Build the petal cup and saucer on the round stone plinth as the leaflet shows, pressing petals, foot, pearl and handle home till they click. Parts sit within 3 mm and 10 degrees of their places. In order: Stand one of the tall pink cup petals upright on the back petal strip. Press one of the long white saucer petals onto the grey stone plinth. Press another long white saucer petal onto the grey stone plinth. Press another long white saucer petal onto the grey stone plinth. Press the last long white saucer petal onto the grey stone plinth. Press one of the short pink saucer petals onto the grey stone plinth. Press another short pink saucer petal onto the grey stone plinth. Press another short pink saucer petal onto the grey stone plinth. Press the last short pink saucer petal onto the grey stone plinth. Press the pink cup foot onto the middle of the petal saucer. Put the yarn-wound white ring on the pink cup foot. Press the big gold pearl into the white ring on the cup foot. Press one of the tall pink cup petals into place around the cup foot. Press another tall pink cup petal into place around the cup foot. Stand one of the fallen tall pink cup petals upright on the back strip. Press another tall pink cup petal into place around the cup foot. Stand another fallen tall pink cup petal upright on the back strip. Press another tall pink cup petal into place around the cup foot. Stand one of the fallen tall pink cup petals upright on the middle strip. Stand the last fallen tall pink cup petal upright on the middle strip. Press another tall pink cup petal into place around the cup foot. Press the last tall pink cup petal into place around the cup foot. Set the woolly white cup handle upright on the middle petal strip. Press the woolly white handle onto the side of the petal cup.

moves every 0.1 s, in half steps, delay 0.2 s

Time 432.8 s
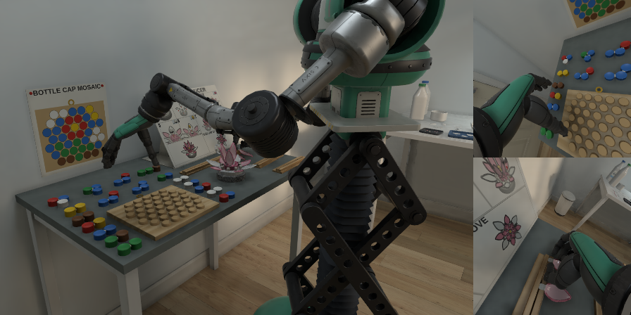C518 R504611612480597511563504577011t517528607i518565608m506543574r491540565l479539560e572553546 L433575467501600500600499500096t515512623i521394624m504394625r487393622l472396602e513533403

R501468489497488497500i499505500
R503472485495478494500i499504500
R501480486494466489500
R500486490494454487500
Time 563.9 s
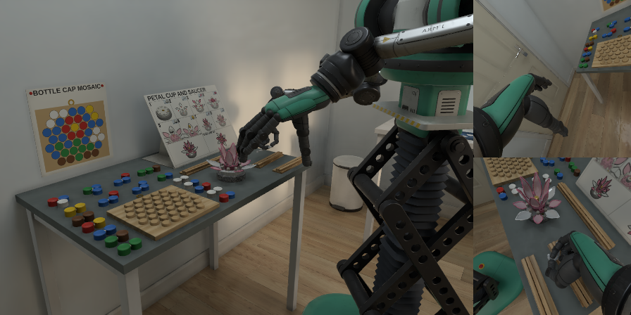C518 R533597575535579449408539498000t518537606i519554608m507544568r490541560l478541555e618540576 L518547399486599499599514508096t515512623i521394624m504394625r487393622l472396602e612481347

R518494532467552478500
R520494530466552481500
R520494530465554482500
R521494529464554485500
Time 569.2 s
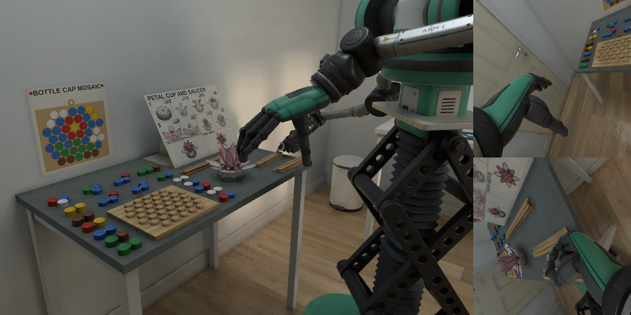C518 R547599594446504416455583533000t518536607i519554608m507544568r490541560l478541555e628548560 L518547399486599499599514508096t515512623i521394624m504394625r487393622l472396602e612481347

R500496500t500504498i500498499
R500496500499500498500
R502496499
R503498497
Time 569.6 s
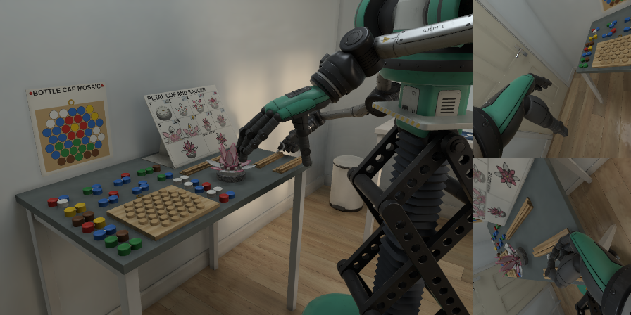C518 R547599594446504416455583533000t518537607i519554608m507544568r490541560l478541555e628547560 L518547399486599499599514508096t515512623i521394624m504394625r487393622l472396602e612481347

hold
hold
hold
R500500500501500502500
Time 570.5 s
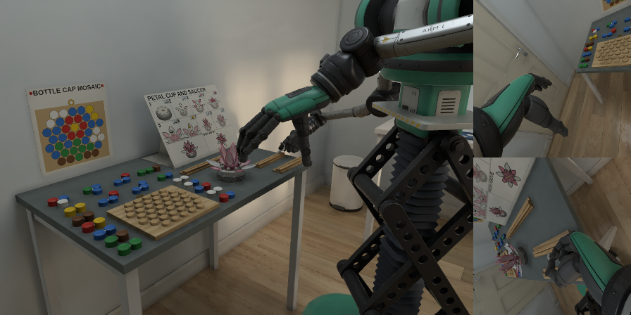C518 R547600594445504417453581535000t518537606i519554608m507544568r490541560l478541555e629548558 L518547399486599499599514508096t515512623i521394624m504394625r487393622l472396602e612481347

R502504496504500505500
R502504499503500503500
R500506500503502503500
R500506500
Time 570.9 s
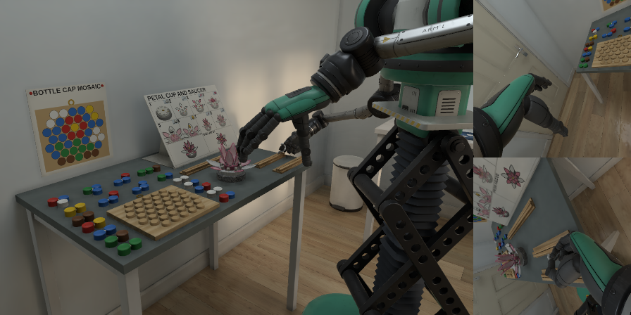C518 R548600593445505417450577538000t518537606i519554608m507544568r490541560l478541555e629549557 L518547399486599499599514508096t515512623i521394624m504394625r487393622l472396602e612481347

R500504500
R500504500t500502499
hold
hold
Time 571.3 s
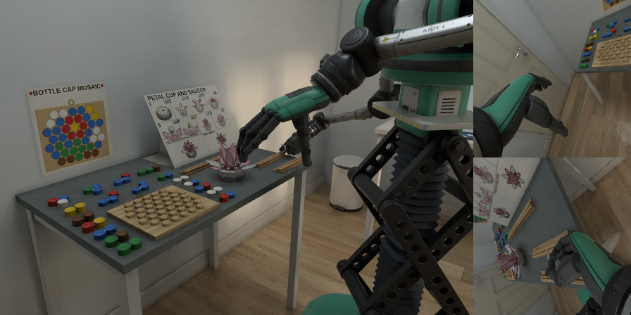C518 R548601593444505417449577539000t518537606i519554608m507544568r490541560l478541555e629549556 L518547399486599499599514508096t515512623i521394624m504394625r487393622l472396602e612481347

hold
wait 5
Rt500502499
R498498501t500501500i500499500
Rt500499500i500501500
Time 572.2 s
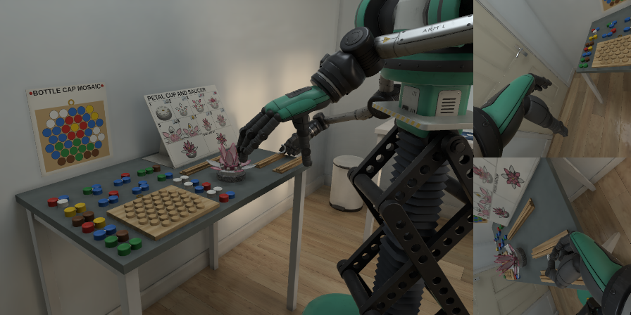C518 R548602593444505417449577539000t518536607i519553608m507544568r490541560l478541555e629549556 L518547399486599499599514508096t515512623i521394624m504394625r487393622l472396602e612481347

Rt500498500i500502500
Rt500497500i500503500
Rt500494500i499508500m500500502r500500502l500500501
Rt500496500l500499503
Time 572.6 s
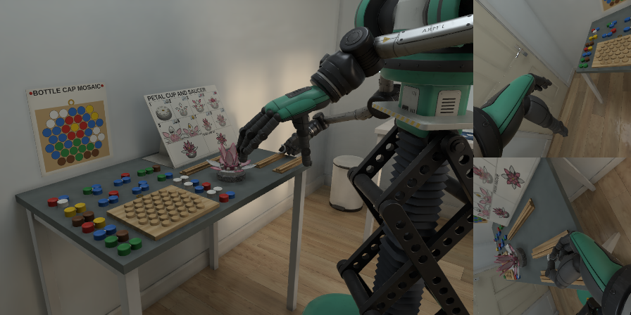C518 R548602593444505417449577539000t518535607i519555608m507544568r490541560l478541555e629549556 L518547399486599499599514508096t515512623i521394624m504394625r487393622l472396602e612481347

Rt500498500m500500505r500500503l501498503
Ri499503500l501499503
Rm500500504r500500502
Ri499503500r500500502l500500502
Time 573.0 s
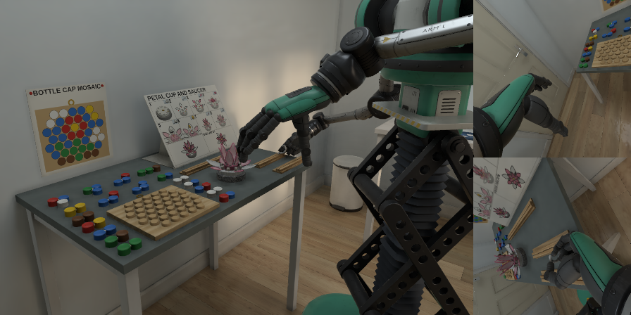C518 R548601593444505417449576539006t518531607i518561608m507543572r490541563l479539558e629549556 L518547399486599499599514508096t515512623i521394624m504394625r487393622l472396602e612481347

hold
R503502500r500499501
Rr500499501
Ri499503501
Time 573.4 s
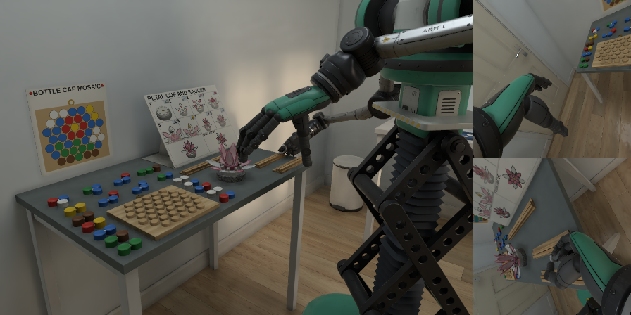C518 R548601593444505417449576540006t518531607i518561607m507543574r490541565l479539560e629549556 L518547398486599499599514508096t515512623i521394624m504394625r487393622l472396602e612481347

hold
hold
hold
hold
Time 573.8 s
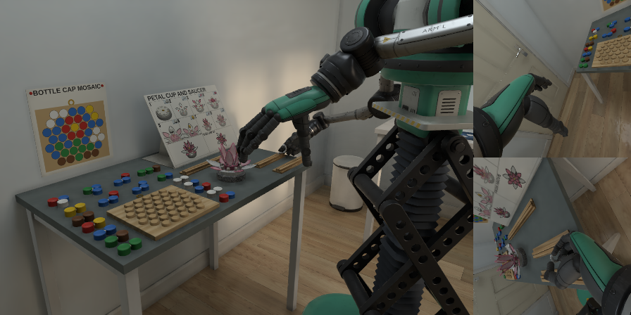C518 R548601593444505417449576540006t518531607i518562608m507543574r490540566l479539560e629549556 L518547399486599499599514508096t515512623i521394624m504394625r487393622l472396602e612481347

hold
hold
hold
hold
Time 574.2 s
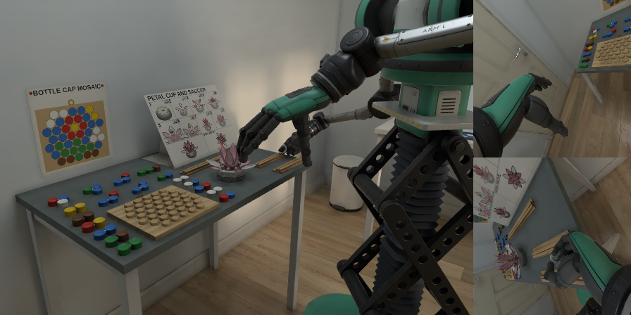C518 R548601593444505417449576540006t518531607i518562608m507543574r490540566l479539560e629549556 L518547399486599499599514508096t515512623i521394624m504394625r487393622l472396602e612481347

hold
hold
hold
hold
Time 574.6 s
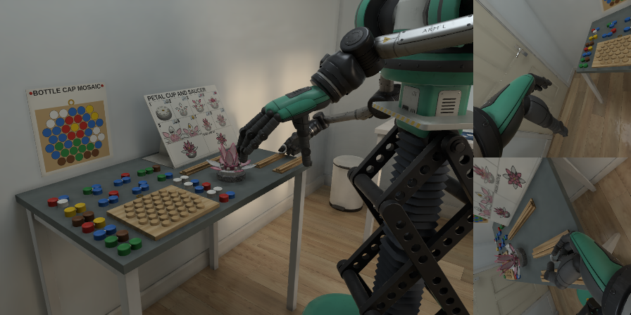C518 R548601593444505417449576540006t518531607i518562608m507543574r490540566l479539560e629549556 L518547399486599499599514508096t515512623i521394624m504394625r487393622l472396602e612481347

hold
hold
hold
hold
hold
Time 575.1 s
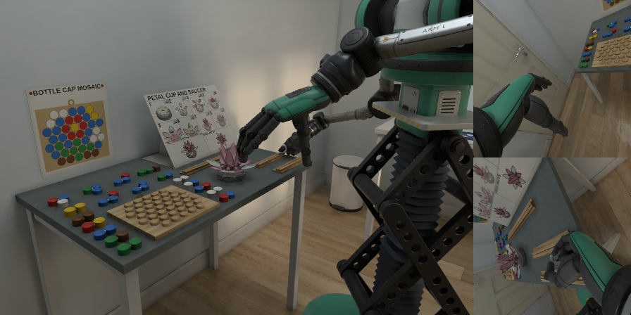C518 R548601593444505417449576540006t518531607i518562608m507543574r490540566l479539560e629549556 L518547399486599499599514508096t515512623i521394624m504394625r487393622l472396602e612481347

hold
Ri500502500
hold
hold
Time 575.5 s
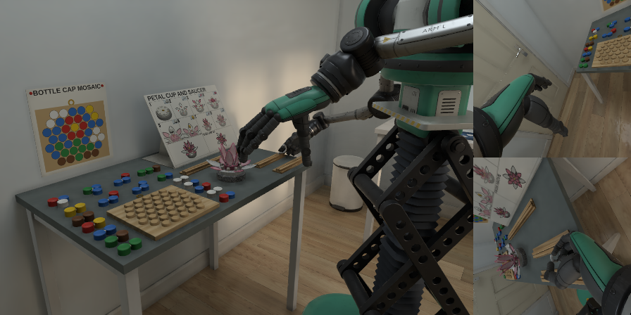C518 R548601593444505417449576540006t518531607i518562608m507543574r490540566l479539560e629549556 L518547399486599499599514508096t515512623i521394624m504394625r487393622l472396602e612481347

hold
hold
Ri499502500
hold
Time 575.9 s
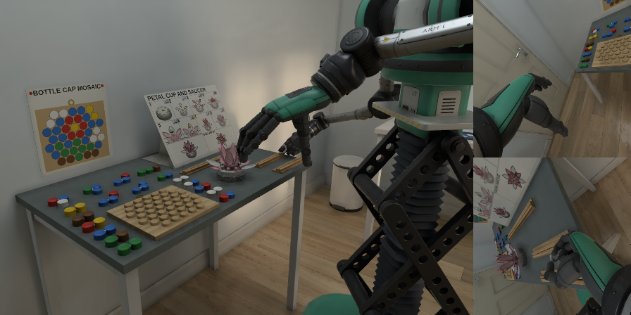C518 R548601593444505417449576540006t518531607i518562608m507544574r490540566l479539560e629549556 L518547399486599499599514508096t515512623i521394624m504394625r487393622l472396602e612481347

hold
hold
hold
hold
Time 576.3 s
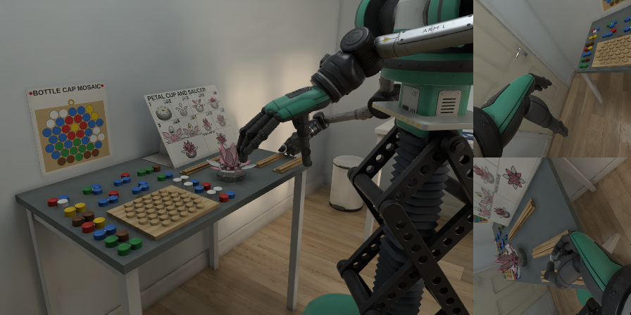C518 R548601593444505417449576540006t518531607i518562607m507543574r490540566l479539560e629549556 L518547399486599499599514508096t515512623i521394624m504394625r487393622l472396602e612481347

hold
hold
hold
hold
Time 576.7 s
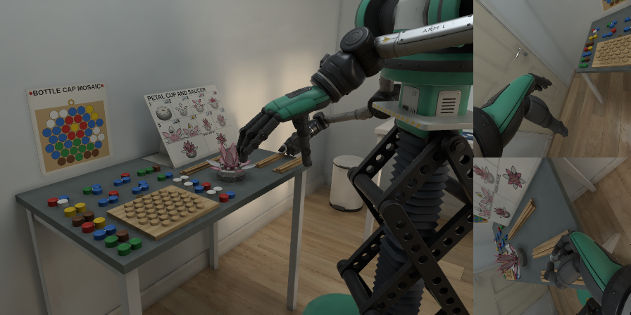C518 R548601593444505417449576540006t518531607i518562607m507544574r490540566l479539560e629549556 L518547399486599499599514508096t515512623i521394624m504394625r487393622l472396602e612481347

hold
Ri499503501
Re514488520
Re531474537
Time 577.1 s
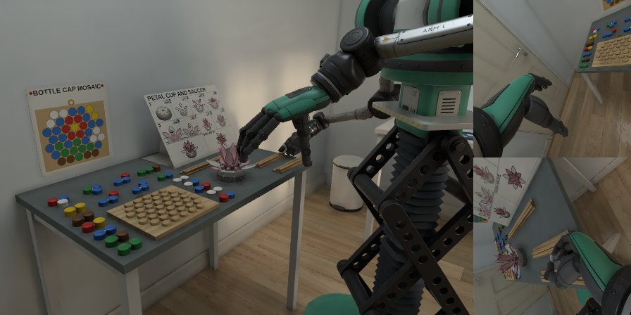C518 R548601593444505417449576540006t518531607i518562607m507544574r490540566l479539560e629549556 L518547399486599499599514508096t515512623i521394624m504394625r487393622l472396602e612481347

Re538464549
R503504500e535462552
R504504499497500500500i499501501e528458552
Ri499501500e520456553
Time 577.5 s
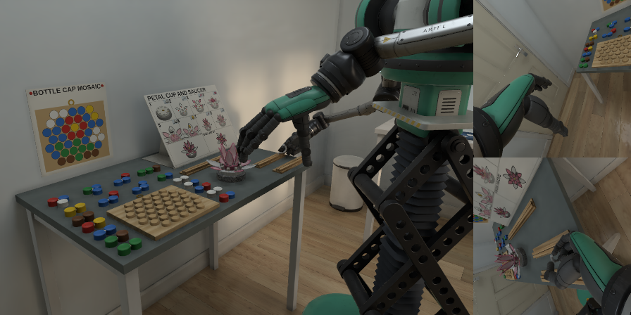C518 R548601593444505417449576540007t518531607i518563608m507544574r490540566l479539560e636542565 L518547399486599499599514508096t515512623i521394624m504394625r487393622l472396602e612481347

R504506499e515456553
Re508456550
R506506498499500496500i499501500
R505502496502500493500i499501500
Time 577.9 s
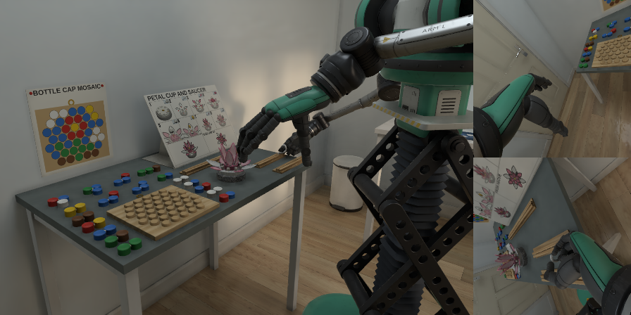C518 R548601594444505417448576540007t518531607i518562608m507543574r490540566l479539560e639534575 L518547399486599499599514508096t515512623i521394624m504394625r487393622l472396602e612481347

R503502497505500493500
R503500500506500492500
hold
hold
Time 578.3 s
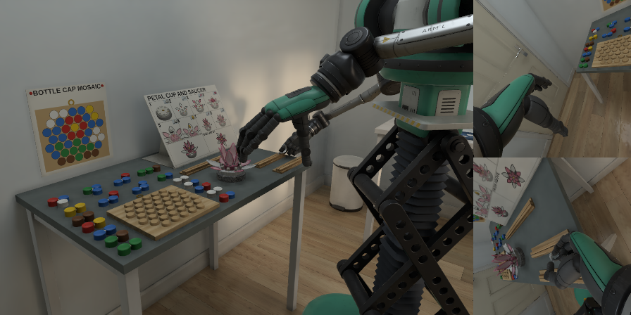C518 R548601593445511417452576543007t518531607i518563608m507544574r490540566l479539560e641530577 L518547399486599499599514508096t515512623i521394624m504394625r487393622l472396602e612481347

R504500502502500499500i500499500
R507498505503500497500
R509496511503500497500
R511494514503500497500
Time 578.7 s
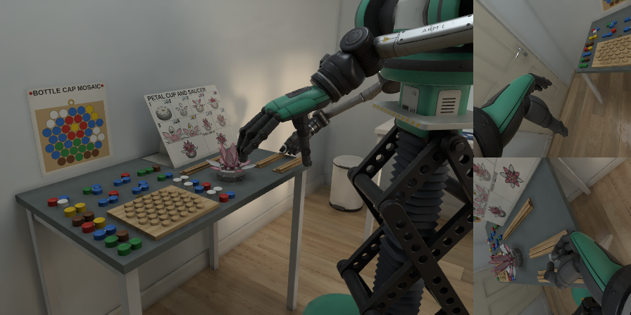C518 R549601594445513418452576544007t518531607i518563608m507544574r490540566l479539560e642529578 L518547399486599499599514508096t515512623i521394624m504394625r487393622l472396602e612481347

R517492520505500496500
R519490523
R518476522503500497500
R517462517
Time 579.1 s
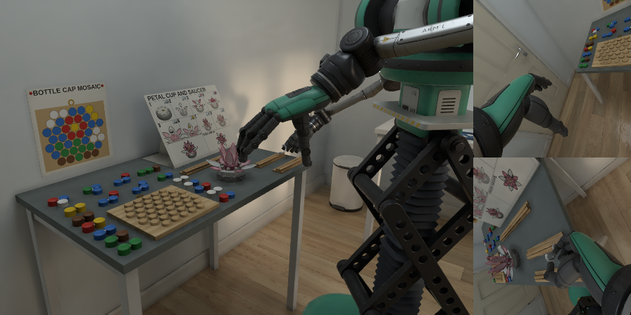C518 R552599598445516418454576546007t518531607i518563608m507544574r490540566l479539560e643527579 L518547399486599499599514508096t515512623i521394624m504394625r487393622l472396602e612481347

R514454504507508499500
R510458487516518500500
R509468477527530498500e577474452
R507474476536540496500e576478438
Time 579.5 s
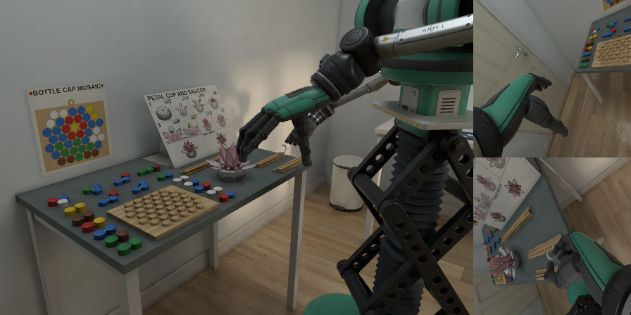C518 R554592599441522422458574553007t518531607i518562608m507543574r490540566l479539560e652520578 L518547399486599499599514508096t515512623i521394624m504394625r487393622l472396602e612481347

R506478482535538495500e560474450
R501480486527530496500e538472474
R499488486522524495500e525492471
R497490487519522495500e523526440
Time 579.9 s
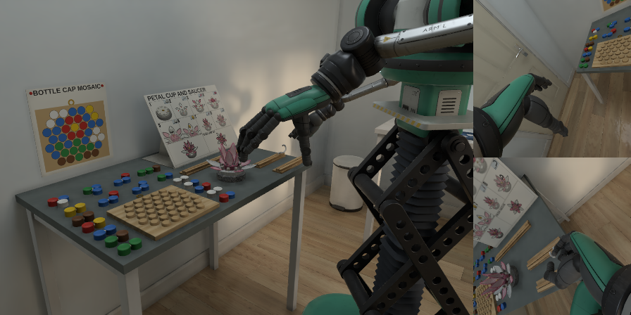C518 R555588596425542449479559578007t518531607i518562608m507543574r490540566l479539560e664515570 L518547398486599499599514508096t515512623i521394624m504394625r487393622l472396602e612481347

R494488487522526492500e512570389
R497488487527532486500e493598350
R497484484530538480500e471596340
R498486481531542475500e456578362
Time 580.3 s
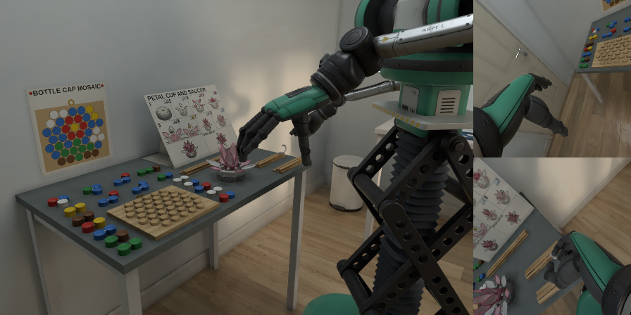C518 R555587595421552468496548588007t518531607i518562608m507543574r490540566l479539560e666526550 L518547399486599499599514508096t515512623i521394624m504394625r487393622l472396602e612481347

R495486481531546469500e449558400
R494488484529548466500e445548446
R494486484525546464500e444544489
R496488485520542465500e447540523
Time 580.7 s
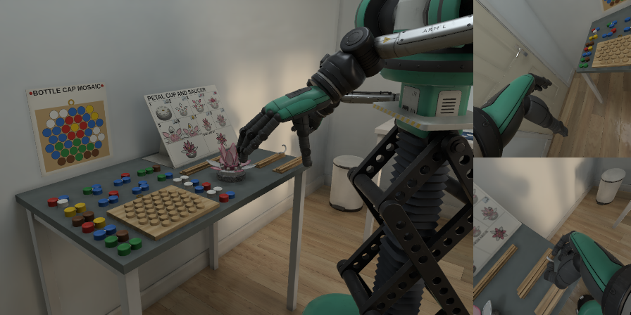C518 R555585592430571505532525591007t518531607i518562608m507543574r490540566l479539560e658539529 L518547398486599499599514508096t515512623i521394624m504394625r487393622l472396602e612481347

R497488487516536469500e448536543
R497492490510526474500e454526548
R496496493505518481500e463520543
R497498497503512487500e475510536
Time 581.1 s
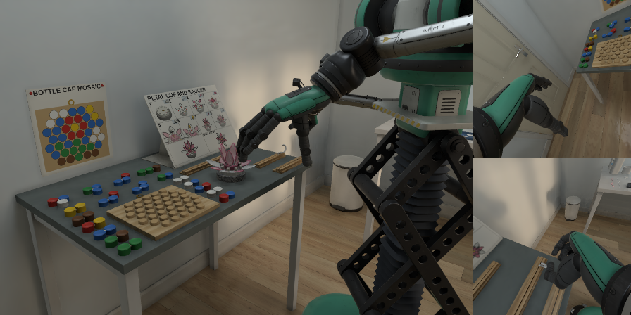C518 R556582590450581530558506581007t518531607i518562608m507543574r490540566l479539560e648546534 L518547399486599499599514508096t515512623i521394624m504394625r487393622l472396602e612481347

R502500499501506492500
R502500499501502494500e494502515
Re498500510
hold
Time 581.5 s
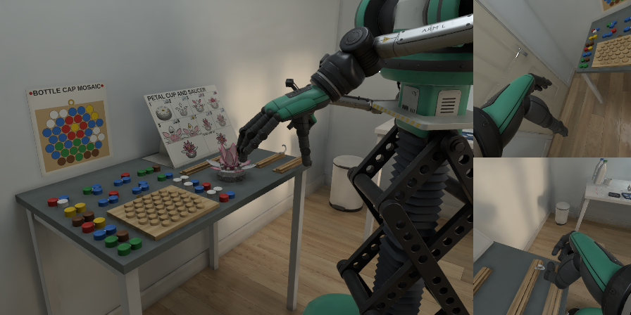C518 R556582590457584534562501578007t518531607i518562608m507543574r490540566l479539560e644547539 L518547399486599499599514508096t515512623i521394624m504394625r487393622l472396602e612481347

hold
hold
Rt500497505i499505507
Rt500485515i497519516
Rt499469518i496534516
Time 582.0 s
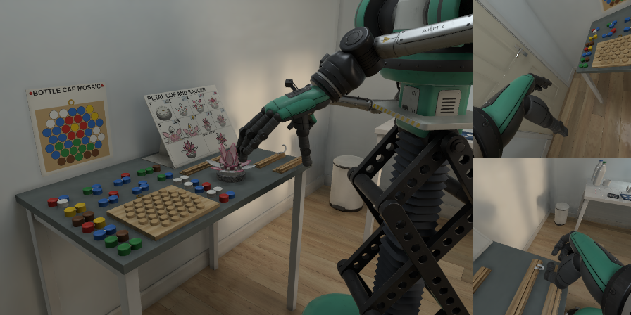C518 R556582590457584534563501578008t518531608i517563610m507543574r490540566l479539560e644547540 L518547399486599499599514508096t515512623i521394624m504394625r487393622l472396602e612481347

Rt498463512i499536508
Rt499471503i501522501
Rt498485498i501510498
Rt499493498
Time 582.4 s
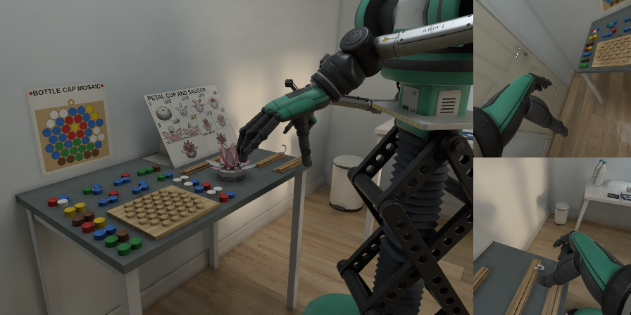C518 R556582590457584534563501578064t516494625i515603625m507543574r490540566l479539560e644547540 L518547399486599499599514508096t515512623i521394624m504394625r487393622l472396602e612481347

Ri500502499
hold
R500502500t499508501i500497501
R500508500t500514502i500494501e502498509
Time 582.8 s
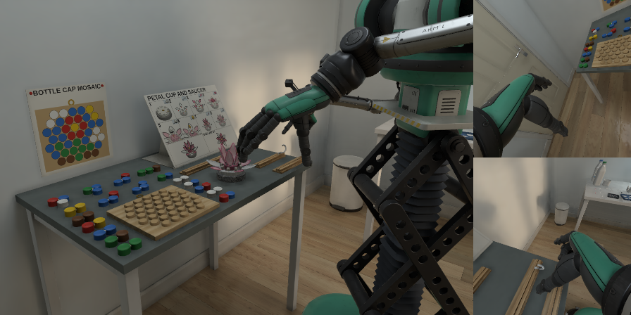C518 R556582590457584534562501578071t516487623i515603625m507543574r490540566l479539560e644547540 L518547399486599499599514508096t515512623i521394624m504394625r487393622l472396602e612481347

R501514502t500516501i500490500e505496519
R503522503t500513500i500491500e507492531
R503530503500498500500t500511500e508488538
R501534502t500513500i500493499e506486539
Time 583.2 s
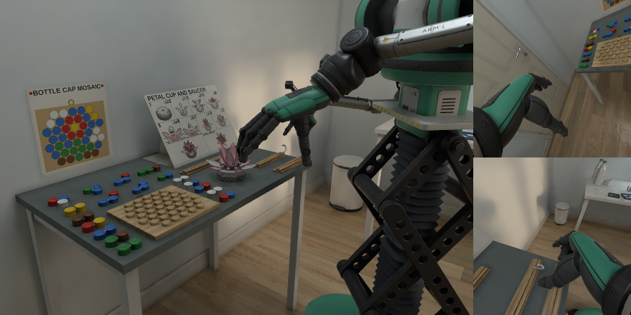C518 R556585590457584534563500578049t515504624i515591626m507543574r490540566l479539560e645546543 L518547399486599499599514508096t515512623i521394624m504394625r487393622l472396602e612481347

R503532503t500515500i500490500e503492523
R503528500t500512500i500489500e504496507
R503522500t500509500i500488500e503500500
R501512502t500508500i500488500
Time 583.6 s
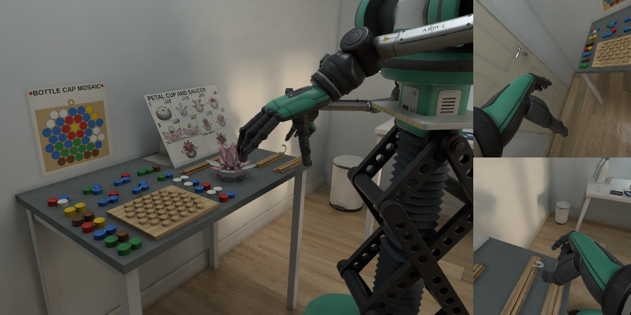C518 R556591591457584534562500578028t515519624i515582626m507543574r490540566l479539560e646545548 L518547399486599499599514508096t515512623i521394624m504394625r487393622l472396602e612481347

R501506502t500507500i500488500
R498502501t500501499i500497499l500500499
Rt500504499i500495499m500500498r500500498l500500498
R500500500t500499500i500499500m499500500r499500500l501500500
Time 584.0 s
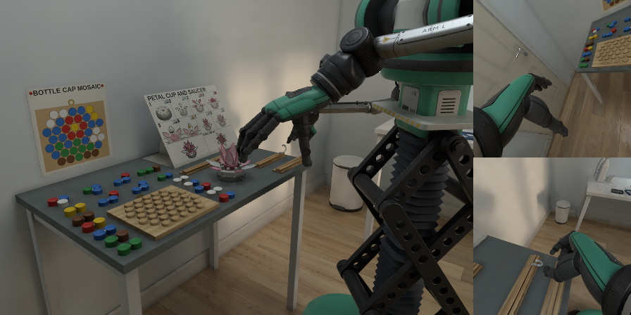C518 R556593591457584534562500579014t515527624i515569626m507543574r490540566l479539560e645545548 L518547399486599499599514508096t515512623i521394624m504394625r487393622l472396602e612481347

Rt500503500i500494500m500500499r500500499l500500499
Rm500500498r500501498l500500498
Rt500501500i500498500m500500501r500500501l500500501
R498500501500498500500t500502500i500498500m500500501r500500501l500500501
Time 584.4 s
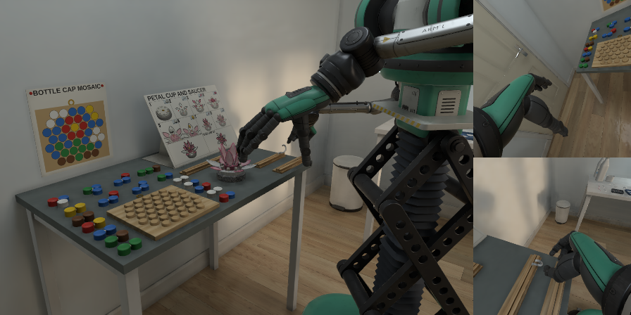C518 R556593591457584534562500579010t515529624i515564625m507543572r490541564l478539558e645545548 L518547399486599499599514508096t515512623i521394624m504394625r487393622l472396602e612481347

R494504505501496502500t500498500i500501500m500500502
R489508509501496502500t500499500r500500501
R488512510501496502500
R488514510501496502500
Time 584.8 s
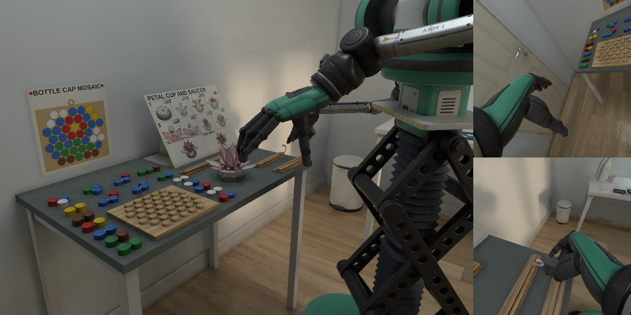C518 R555594592456583533560500580011t515528624i515565625m507543574r490540566l478539559e645545549 L518547399486599499599514508096t515512623i521394624m504394625r487393622l472396602e612481347

R488516510501496502500
R489518509501496502500
R492518506
R497518503500498500500
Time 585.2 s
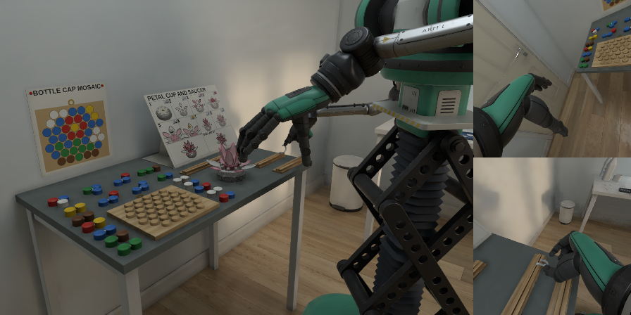C518 R552598594454582533558500582011t515528624i515565625m507543574r490540566l478539559e643545550 L518547399486599499599514508096t515512623i521394624m504394625r487393622l472396602e612481347

R498516501
R500512500
R500508500
R500506500
